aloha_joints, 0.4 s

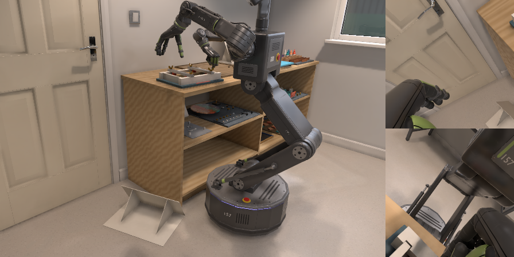R joints 92 27 -88 97 128 -103 -103, 348 -89 913, 0 0 -100, -100 4 0, 0, tips 21 45 80, 18 41 122, 6 44 75, -10 40 66, -22 39 60. L joints 67 121 -39 126 109 -72 15, 283 431 1057, 0 0 -100, -100 0 0, 96, tips 15 12 123, 21 -106 124, 4 -106 125, -13 -107 122, -28 -104 102. Torso joints 325. Base. Camera -586 1580 1254, 50 -78 -37, -83 -55 3
[1.169, 2.109, -0.674, 2.194, 1.911, -1.249, 0.253, 1.00, 0.015, 0.012, 0.123, 0.021, -0.106, 0.124, 0.004, -0.106, 0.125, -0.013, -0.107, 0.122, -0.028, -0.104, 0.102, 1.602, 0.472, -1.530, 1.686, 2.231, -1.800, -1.791, 0.00, 0.021, 0.045, 0.080, 0.018, 0.041, 0.122, 0.006, 0.044, 0.075, -0.010, 0.040, 0.066, -0.022, 0.039, 0.060, 0.325, 0.000, 0.000, 0.000]

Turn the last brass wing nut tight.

[1.168, 2.108, -0.674, 2.189, 1.910, -1.249, 0.252, 1.00, 0.015, 0.012, 0.123, 0.021, -0.106, 0.124, 0.004, -0.106, 0.125, -0.013, -0.107, 0.122, -0.028, -0.104, 0.102, 1.602, 0.380, -1.533, 1.614, 2.232, -1.786, -1.774, 0.00, 0.021, 0.044, 0.081, 0.017, 0.045, 0.123, 0.006, 0.044, 0.075, -0.010, 0.040, 0.067, -0.022, 0.038, 0.061, 0.324, 0.000, 0.000, -0.001]
